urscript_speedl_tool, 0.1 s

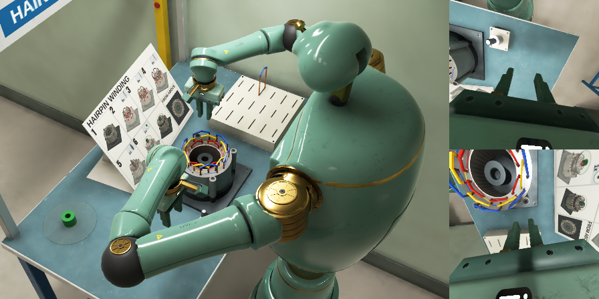R -42 1138 1171, 0 100 1, -93 -1 36, 18. L -115 1112 770, 1 100 0, -49 0 -87, 44. Base. Camera 1334, 1 74 67, 100 -2 0

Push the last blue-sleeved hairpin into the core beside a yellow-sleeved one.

speedl(in_tool([-0.230, -0.064, 0.006, -0.05, 0.02, 0.12]), a=5) # right
rq_move(212) # right
speedl(in_tool([0.000, 0.000, 0.000, 0.00, 0.00, 0.00]), a=5) # left
rq_move(153) # left
set_base([0.000, 0.000, 0.00])
